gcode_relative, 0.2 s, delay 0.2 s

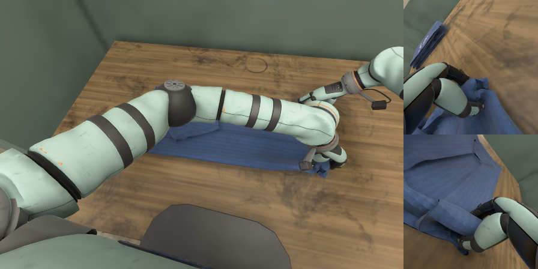R 576 -234 15, 0 0 -100, -6 100 0, 30, tips 13 23 103, 18 62 105, 3 68 104. L 384 -245 17, 0 0 -100, -7 100 0, 32, tips 13 -22 104, 17 -62 105, 3 -71 105. Base. Head 14 52. Camera 150 17 511, 45 15 -88, 24 -97 -4

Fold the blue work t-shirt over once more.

T1 G91 G1 X-0.3 Y1.9 Z-0.2 A0.0 B0.0 C0.0 S27.5
T1 M100 (thumb) -0.3 -4.9 1.7
T1 M100 (index) 0.0 2.8 0.7
T1 M100 (middle) 0.0 -1.5 0.7
T2 G91 G1 X-0.5 Y2.5 Z-0.8 A0.0 B0.0 C0.0 S20.8
T2 M100 (thumb) 0.1 1.7 0.6
T2 M100 (middle) 0.0 1.5 0.0
